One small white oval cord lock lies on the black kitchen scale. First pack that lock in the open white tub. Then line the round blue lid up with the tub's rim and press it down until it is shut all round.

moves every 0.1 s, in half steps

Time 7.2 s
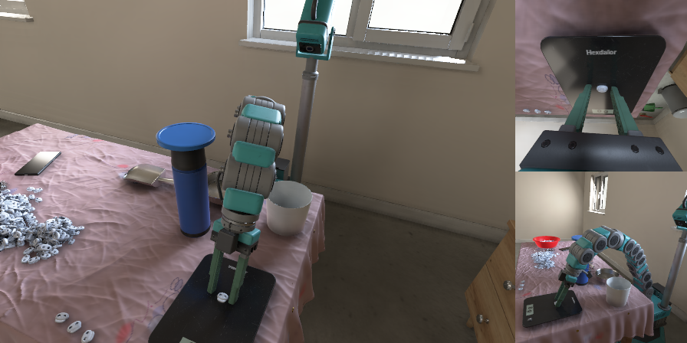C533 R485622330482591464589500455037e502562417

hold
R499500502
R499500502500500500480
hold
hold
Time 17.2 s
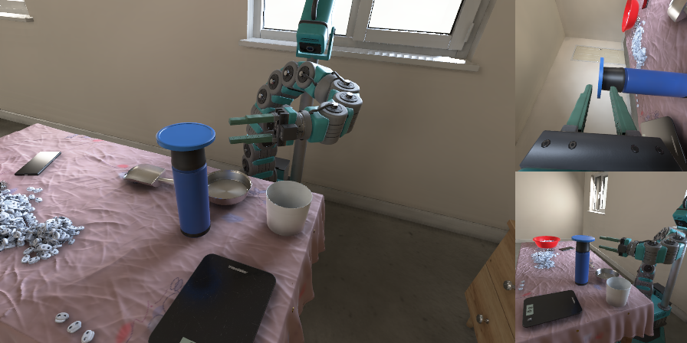C533 R484563391404500472500600500034e543551469

R475500493500500500490
R466498489
R461496489
R466498491
R478498496
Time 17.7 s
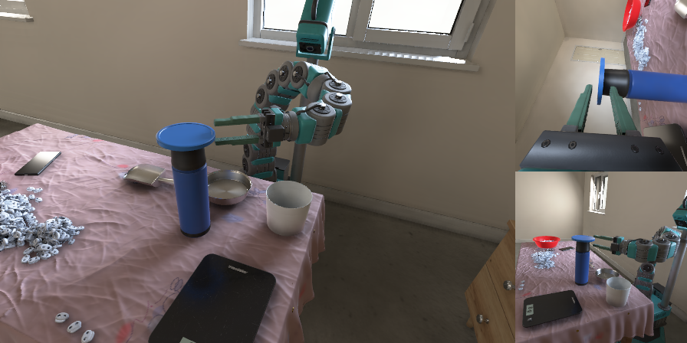C533 R476562388404500473500600500031e538551466

R489498499498498501491
hold
hold
R501498502499500498478
hold
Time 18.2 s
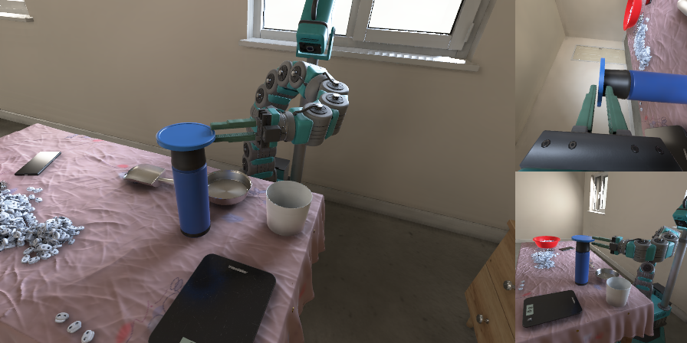C533 R475562387404500472500600500013e537550467

R498500501500500500500
hold
hold
hold
Re491496498
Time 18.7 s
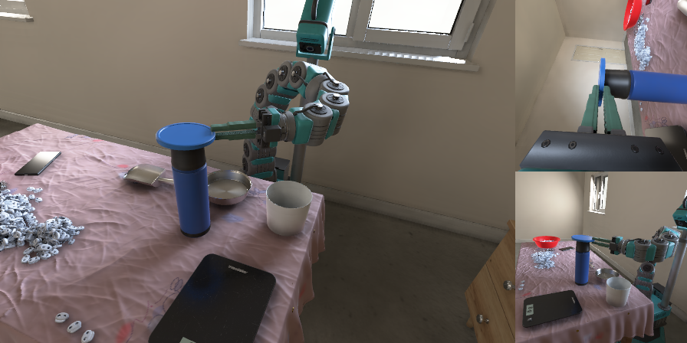C533 R475562387404499472499600500008e538551467

Re482494497
Re480494496
Re479494494
R499496502
R499486502
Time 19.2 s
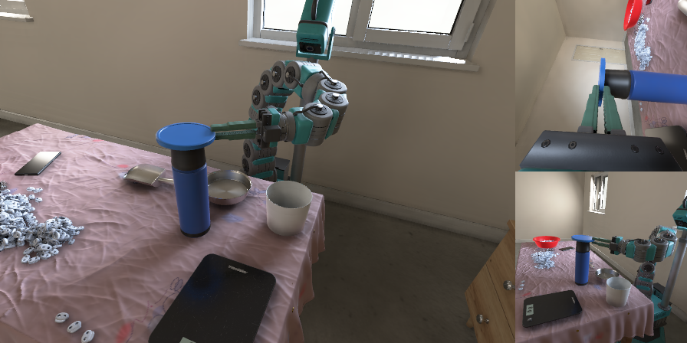C533 R475562387404499472500600500008e533549466

R501472498
R510460491500498500500
R525456478501496502500e509494487
R544458460499492502500
R565474451499490502500
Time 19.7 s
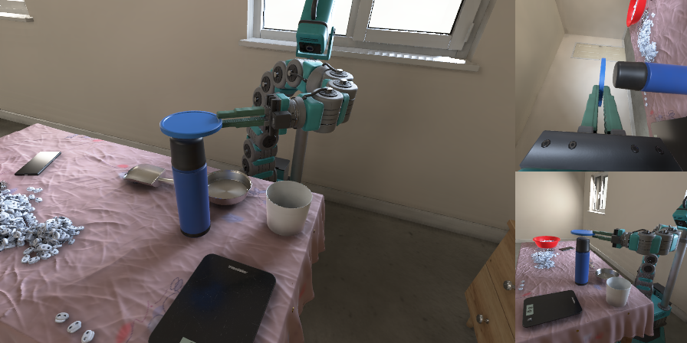C533 R479553384405501470501600500008e535547463

R585496456499488502500
R593516470500486500500
R593538484500486500500
R588552501500488500500
R582558517500488500500e544520522
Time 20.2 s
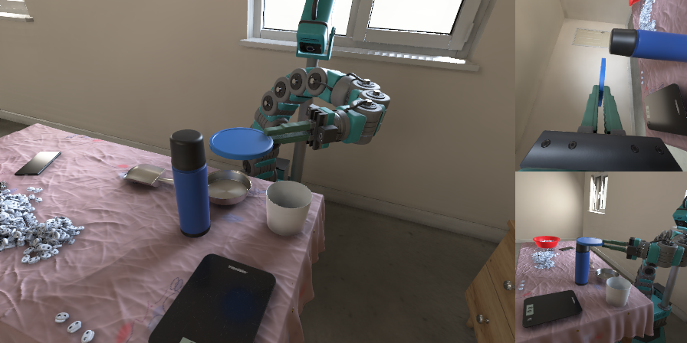C533 R506559375409499458499600500008e551553462

R576564529501490498500
R568568538501490498500e533516532
R561568542501490498500e522512531
R555570550501490498500e512510528
R551570558501490498500e506510525
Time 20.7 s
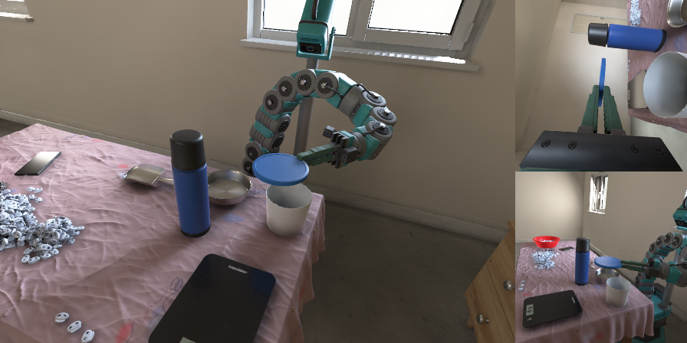C533 R525578385415499448499600500008e557557472

R539572561501492498500e502510522
R530564558501494498500e500510515
R520556546501494498500e505512511
R512542532e511512509
R505526517e511510501
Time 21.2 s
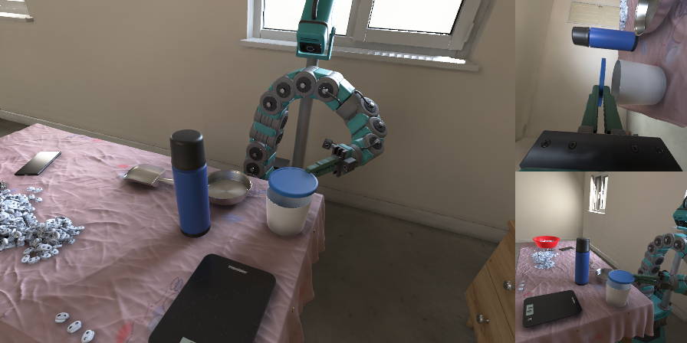C533 R533595399419500441500600500008e558560478

R502514506
R498506501
hold
hold
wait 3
R498500499
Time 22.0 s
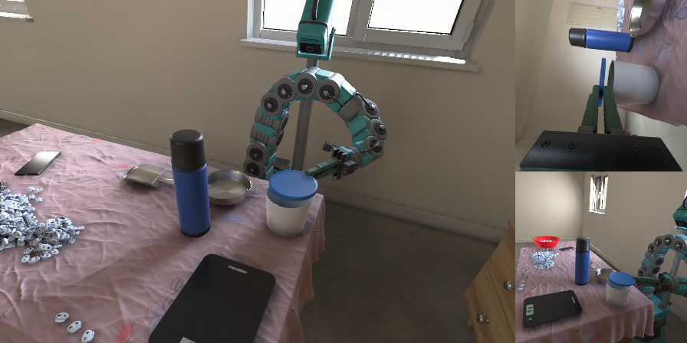C533 R533597400419500442500600500008e558561477

hold
hold
hold
R498510499500498500500
R498520499
R498518499
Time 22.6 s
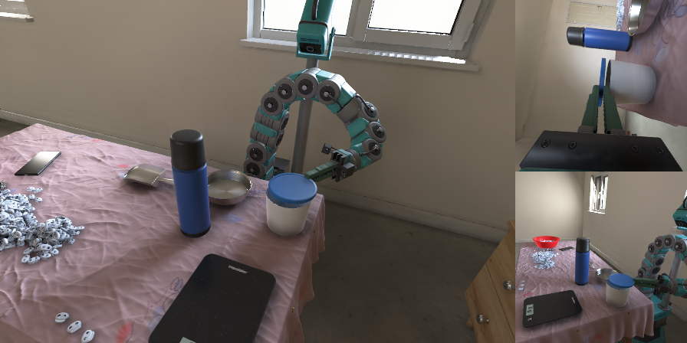C533 R533599399419500441500600500008e559562477

R499512498500500500528
R500506500
hold
hold
hold
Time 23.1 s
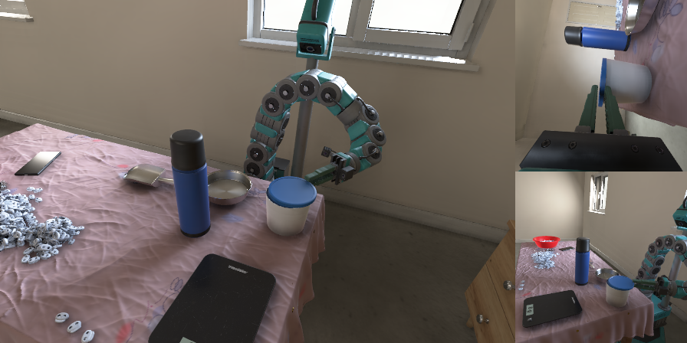C533 R533601399419500441500600500017e560563476

hold
hold
hold
hold
hold
R510498505
